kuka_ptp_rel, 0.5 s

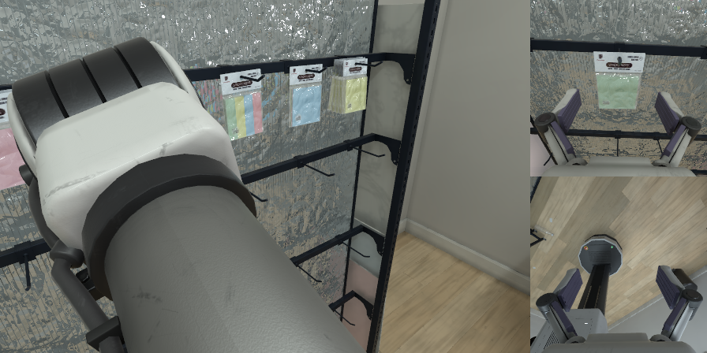R joints 157 0 78 0 -79 0, 564 -247 1312, 0 0 -100, 0 -100 0, 96. L joints 114 41 111 7 94 165, 567 593 1015, 71 71 0, 71 -71 0, 96. Torso joints 719. Camera 168 375 1383, 88 15 -44, 16 -99 -2

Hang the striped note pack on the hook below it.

R: PTP_REL {A1 -0.08, A2 0.01, A3 -0.09, A4 0.00, A5 -0.03, A6 -0.01}
L: PTP_REL {A1 7.77, A2 -3.19, A3 5.21, A4 4.70, A5 -0.32, A6 -3.25}
